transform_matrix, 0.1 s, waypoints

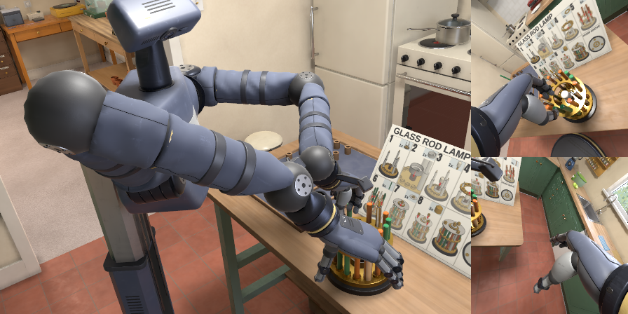R 414 -372 340, 0 0 -100, 100 0 0, 96, tips 15 -12 123, 21 106 124, 4 106 125, -13 107 122, -28 104 102. L 462 -63 230, 1 3 -100, -65 -76 -3, 32, tips 15 -23 125, 24 -70 126, 6 -70 125, -10 -40 66, -21 -39 59. Base. Camera 287 -917 892, -8 87 -49, 99 3 -11
right matrix: 0.000 1.000 0.000 0.414 1.000 0.000 0.001 -0.372 0.001 0.000 -1.000 0.340; gripper: 0.096; thumb: 0.015 -0.012 0.123; index: 0.021 0.106 0.124; middle: 0.004 0.106 0.125; ring: -0.013 0.107 0.122; little: -0.028 0.104 0.102
left matrix: 0.759 -0.651 0.012 0.462 -0.650 -0.759 0.035 -0.063 -0.014 -0.034 -0.999 0.230; gripper: 0.032; thumb: 0.015 -0.023 0.125; index: 0.024 -0.070 0.126; middle: 0.006 -0.070 0.125; ring: -0.010 -0.040 0.066; little: -0.021 -0.039 0.059
base: 0.000 0.000 0.000

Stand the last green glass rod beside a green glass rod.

right matrix: -0.001 1.000 0.000 0.414 1.000 0.001 0.001 -0.372 0.001 0.000 -1.000 0.340
left matrix: 0.757 -0.653 0.004 0.463 -0.653 -0.756 0.048 -0.028 -0.028 -0.039 -0.999 0.245; thumb: 0.014 -0.024 0.124; index: 0.024 -0.070 0.125; ring: -0.010 -0.040 0.065; little: -0.021 -0.040 0.059
base: 0.000 0.000 -0.001
